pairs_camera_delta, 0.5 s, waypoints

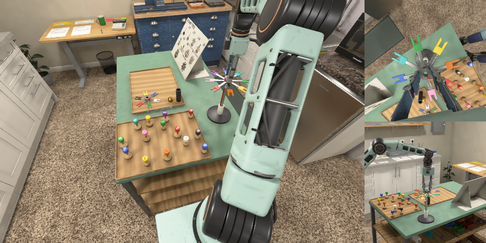R 218 -211 745, 1 64 76, -7 76 -64, 33. Base. Head -15 50. Camera 702, 0 -64 -77

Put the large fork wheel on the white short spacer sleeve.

position x=-1 y=+11 z=+12 rotation rx=+0.0 ry=-0.4 rz=+0.2 grip=-6 | base forward=+0 left=+0 turn_left=+0.0 | head pan=+0.1 tilt=+0.0
